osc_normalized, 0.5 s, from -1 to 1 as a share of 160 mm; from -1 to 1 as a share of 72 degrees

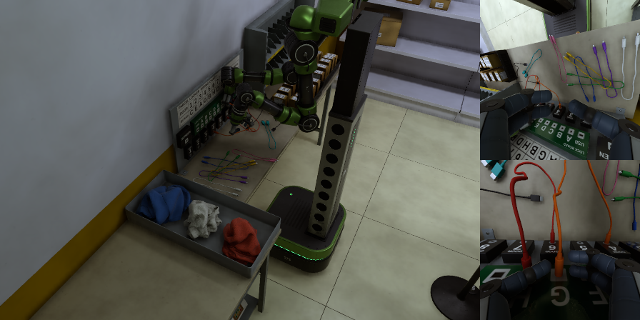R 547 17 187, 8 6 -99, -13 99 5, 22, tips 0 -20 129, 12 19 130, -12 19 131. L 300 322 314, 10 -46 -88, 24 87 -43, 22, tips 0 20 129, 12 -19 130, -12 -19 131. Base. Camera -429 1687 1490, 35 -66 -67, -88 -48 1

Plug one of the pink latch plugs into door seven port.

[-0.372, 0.067, 0.148, 0.040, -0.045, 0.030, 0.67, 0.000, 0.006, 0.000, 0.000, -0.007, 0.001, 0.000, -0.013, -0.006, 0.000, 0.000, 0.000, 0.000, 0.000, 0.000, 0.65, 0.000, 0.000, 0.000, 0.000, 0.000, 0.000, 0.000, 0.000, 0.000, 0.000, 0.000, 0.000]
